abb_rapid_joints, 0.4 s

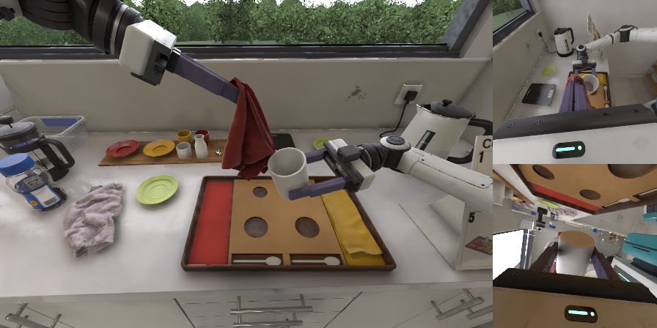R joints 64 53 -70 81 158 -73 83, 470 -114 162, -16 98 -15, -98 -17 -10, 76. L joints 138 34 -127 93 -4 43 120, 501 -6 345, 14 -83 -53, -99 -17 0, 2. Torso joints 336. Base. Head -3 39. Camera 156 -5 466, 78 -4 -63, -5 -100 0
T_ROB_R: MoveAbsJ [63.7,53.4,-70.3,81.3,157.5,-72.9,82.7], vmax, fine, tool0;
T_ROB_R: g_MoveTo 75.5;
T_ROB_L: MoveAbsJ [138.5,34.5,-127.3,92.9,-4.5,43.4,119.6], vmax, fine, tool0;
T_ROB_L: g_MoveTo 1.7;
Set_torso [335.6];
Set_base [0.0,0.0,0.0];
Set_head [-3.0,39.0];

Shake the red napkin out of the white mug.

T_ROB_R: MoveAbsJ [63.7,53.5,-70.2,81.4,157.6,-72.9,82.7], vmax, fine, tool0;
T_ROB_R: g_MoveTo 65.4;
T_ROB_L: MoveAbsJ [139.1,33.4,-127.1,92.1,-4.4,43.8,120.4], vmax, fine, tool0;
T_ROB_L: g_MoveTo 1.4;
Set_base [-0.1,0.1,0.0];
